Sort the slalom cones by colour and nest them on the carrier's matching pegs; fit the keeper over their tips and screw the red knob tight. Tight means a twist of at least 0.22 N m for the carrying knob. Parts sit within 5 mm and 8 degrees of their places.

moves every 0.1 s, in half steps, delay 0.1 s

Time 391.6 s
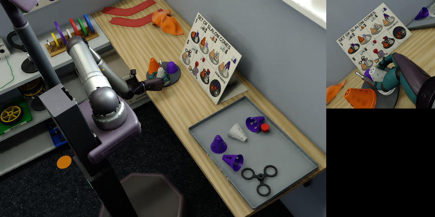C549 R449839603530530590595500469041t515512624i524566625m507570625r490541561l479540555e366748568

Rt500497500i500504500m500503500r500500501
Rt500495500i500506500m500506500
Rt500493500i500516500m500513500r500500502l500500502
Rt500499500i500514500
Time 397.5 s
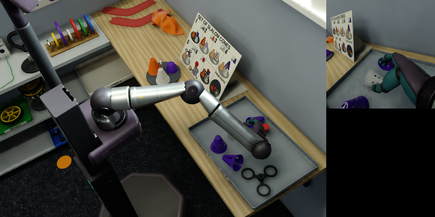C549 R544836496448567553571500570072t515503624i524590625m507590625r490541566l479539559e491762494

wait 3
R496498502
R495498503
hold
hold
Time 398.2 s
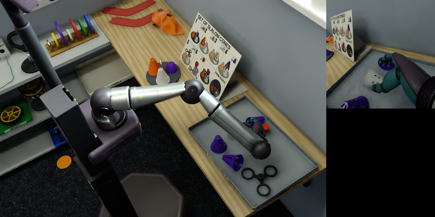C549 R543836497448567553571500570072t515503624i524590625m507590625r490541566l479539559e491761494

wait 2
R497502500
R496506502
R495512503
R492520503
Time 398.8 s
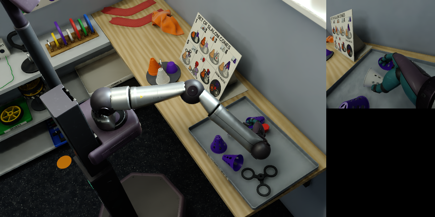C549 R543837497448567553571500570072t515503624i524590625m507590625r490541566l479539559e491762494

R490528505
R490534505
R492536506
R492536506500498500500
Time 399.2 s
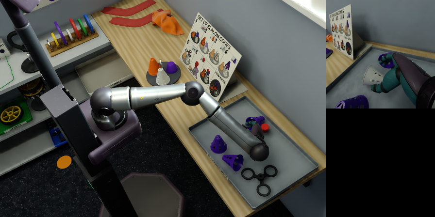C549 R542842498448567553571500570072t515503624i524590625m507590625r490541566l479539559e491765494

R492534506
R492528506
R490520505
R495512503
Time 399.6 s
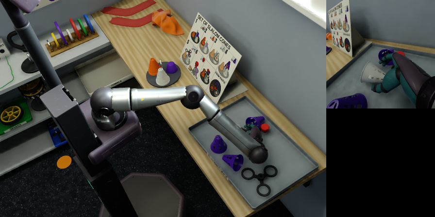C549 R541848499447566553570500571072t515503624i524590625m507590625r490541566l479539559e490769493

R496506502
hold
hold
Rt500506500i500494500m500495500
hold
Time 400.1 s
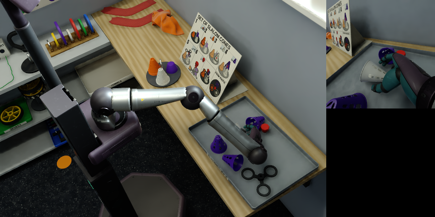C549 R541849499447567553570500571072t515503624i524590625m507590625r490541566l479539559e490770493

Ri500494500m500495500
Rt500505500i500494500m500495500
Rt500504500i500495500m500495500
Rt500504500i500495500m500495500
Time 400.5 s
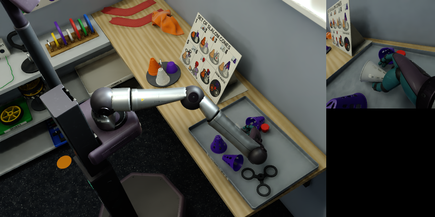C549 R541849499447567553570500571057t515510624i524581625m507583625r490541566l479539559e490770493

Rt500504500i500495500m500495500
Rt500504500i500495500m500495500
Rt500504500i500495500m500495500
Rt500499500i499500500m500495500
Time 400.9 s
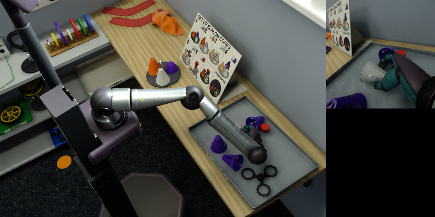C549 R541849499447567553570500571047t515514624i524576625m507577625r490541566l479539559e490770493

Rt500499500m500495500
Rm500495500
Rm500495500
Rm500495500
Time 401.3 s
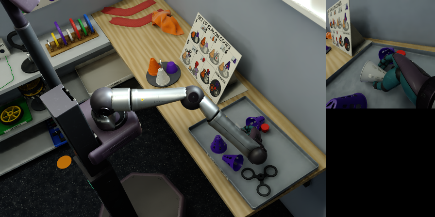C549 R541849499447567553570500571046t515513624i523576625m507571626r490541566l479539559e490770493

Rt500503500m500499500
Rt500507500i500498500m500499499r500500498l500500499
Rr500500497l500500497
Ri500497500m500497499
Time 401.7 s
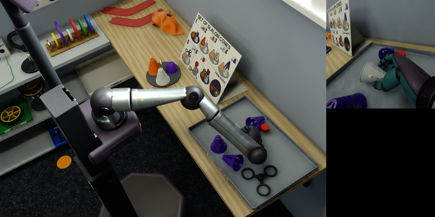C549 R541849499447567553570500571044t515514625i523576625m507570626r490541565l479539559e490770493

Rm500495499r500500497l500500498
Rl500501498
Rt500505499
hold
hold
